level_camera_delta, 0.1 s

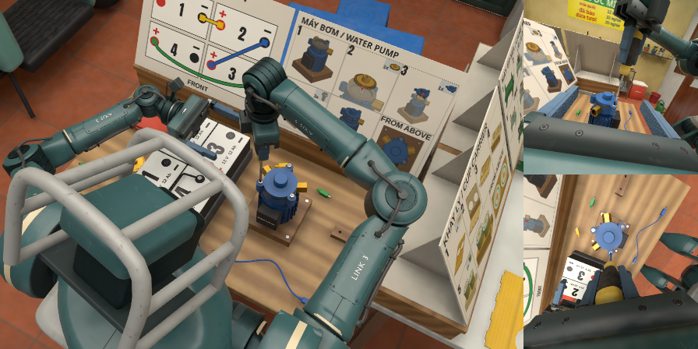R 28 853 590, 1 100 1, 15 0 -99, 29. L -54 919 666, 88 0 -47, -47 0 -88, 110. Base. Camera 1163, 3 85 52, 100 -3 0

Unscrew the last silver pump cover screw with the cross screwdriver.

R502505501500482501471 L500500500500500500500
